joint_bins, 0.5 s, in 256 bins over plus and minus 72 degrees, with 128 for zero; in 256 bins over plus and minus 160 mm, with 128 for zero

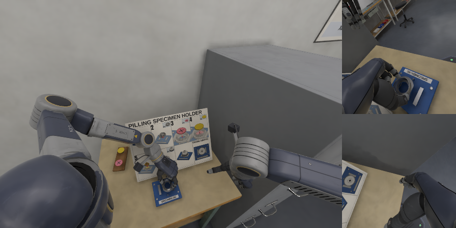R joints 21 96 -93 111 76 -90 155, 408 -18 183, 2 46 -89, 52 -76 -39, 96, tips 15 -12 123, 21 106 124, 4 106 125, -13 107 122, -28 104 102. L joints 64 92 -128 106 -46 37 108, 323 179 46, -18 -6 -98, -17 99 -2, 25, tips 17 -20 124, 15 -74 125, 6 -45 62, -10 -43 56, -22 -42 51. Torso joints 600. Base. Camera 109 43 653, 69 38 -62, 48 -88 0

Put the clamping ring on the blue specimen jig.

128 128 128 128 128 128 128 255 128 128 128 128 128 128 128 128 128 128 128 128 128 128 128 129 126 126 128 126 128 125 27 128 128 128 128 128 128 128 128 128 128 128 128 128 128 128 128 128 128 128
